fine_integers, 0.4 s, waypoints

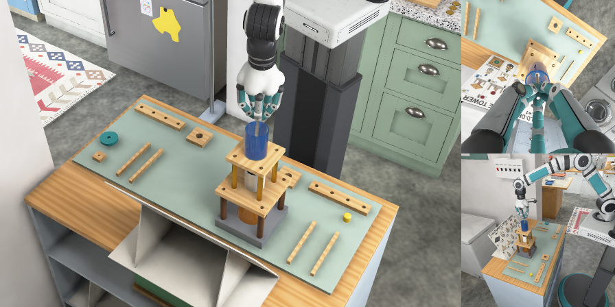R 574 318 410, -3 -2 -100, 23 97 -2, 3, tips 0 -10 147, 9 -3 148, 5 8 148, -6 8 146, -9 -3 146. Base. Camera 1360 1018 1333, -50 -50 -71, -72 69 2
57440,31775,41048,-3612,-30941,307,292,0,-953,14710,914,-269,14760,501,785,14835,-583,755,14636,-928,-315,14616,0,0,0

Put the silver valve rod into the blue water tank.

57416,31807,39948,-3610,-30945,300,0,0,-122,14261,123,-73,14340,-277,-117,14228,91,-267,13935,235,108,13913,8,-4,0
